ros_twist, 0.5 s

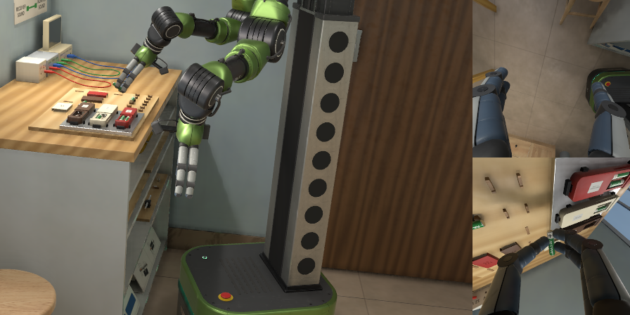R 477 -75 887, 60 22 -77, 19 90 40, 5, tips 0 -11 145, 12 10 147, -12 10 146. L 440 592 846, 10 7 -99, -16 -98 -9, 126, tips 0 75 145, 12 -74 147, -12 -74 147. Base. Camera 795 1990 1413, -30 -89 -33, -95 29 10

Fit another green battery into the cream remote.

right_twist: {linear: {x: 0.052, y: 0.110, z: 0.007}, angular: {x: 0.66, y: 0.47, z: -0.78}}
right_gripper: {position: 0.000}
right_thumb: {thumb_x: 0.000, thumb_y: 0.000, thumb_z: 0.000}
right_index: {index_x: 0.000, index_y: 0.000, index_z: 0.000}
right_middle: {middle_x: 0.000, middle_y: 0.000, middle_z: 0.000}
left_twist: {linear: {x: 0.000, y: 0.000, z: 0.000}, angular: {x: 0.00, y: 0.00, z: 0.00}}
left_gripper: {position: 0.126}
left_thumb: {thumb_x: 0.000, thumb_y: 0.000, thumb_z: 0.000}
left_index: {index_x: 0.000, index_y: 0.000, index_z: 0.000}
left_middle: {middle_x: 0.000, middle_y: 0.000, middle_z: 0.000}
cmd_vel: {linear: {x: 0.000, y: 0.000}, angular: {z: 0.000}}
